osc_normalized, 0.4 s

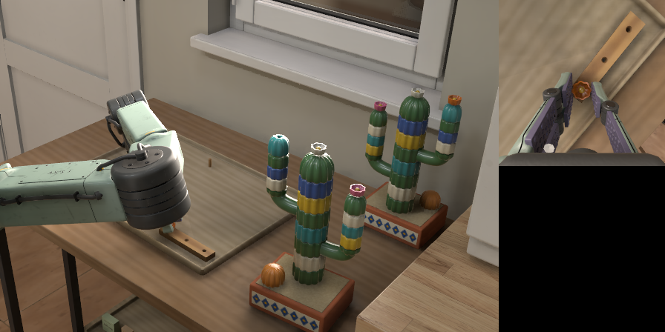R 601 -90 44, 15 -21 -97, -81 -58 0, 24. Base. Camera -208 -955 860, 67 54 -50, 64 -77 3

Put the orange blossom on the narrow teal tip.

[-0.001, -0.005, 0.055, 0.000, 0.000, 0.000, 0.68, 0.000, 0.000, 0.000]
